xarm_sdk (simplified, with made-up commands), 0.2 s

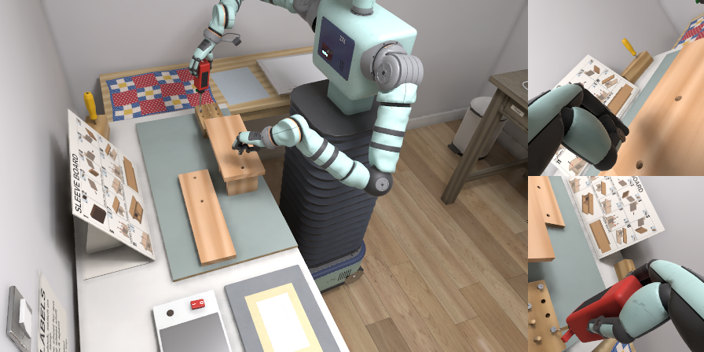R 433 -263 1095, 7 -9 -99, 93 37 3, 34, tips 19 13 104, 15 61 105, 2 59 105. L 435 111 1030, 23 -26 -94, -80 51 -33, 0, tips 18 -37 68, 14 -40 104, 5 -37 62. Base. Camera 800 982 1867, -33 -63 -70, -91 41 5
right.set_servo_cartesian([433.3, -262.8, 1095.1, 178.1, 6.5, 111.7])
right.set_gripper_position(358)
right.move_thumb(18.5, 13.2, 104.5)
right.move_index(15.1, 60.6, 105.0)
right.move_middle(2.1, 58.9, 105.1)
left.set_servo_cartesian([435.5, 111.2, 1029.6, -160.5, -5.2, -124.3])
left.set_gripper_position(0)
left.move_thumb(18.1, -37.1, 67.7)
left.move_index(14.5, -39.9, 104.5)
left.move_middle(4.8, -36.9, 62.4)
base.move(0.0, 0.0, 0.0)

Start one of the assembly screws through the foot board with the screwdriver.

right.set_servo_cartesian([433.3, -261.9, 1095.0, 178.1, 6.5, 111.7])
right.set_gripper_position(204)
right.move_thumb(19.3, 63.1, 78.5)
right.move_index(17.3, 27.5, 90.1)
right.move_middle(4.0, 40.2, 96.6)
left.set_servo_cartesian([435.4, 111.3, 1029.6, -160.4, -5.2, -124.3])
left.move_thumb(18.0, -37.2, 67.7)
left.move_index(14.7, -39.0, 104.1)
left.move_middle(4.9, -36.9, 62.3)
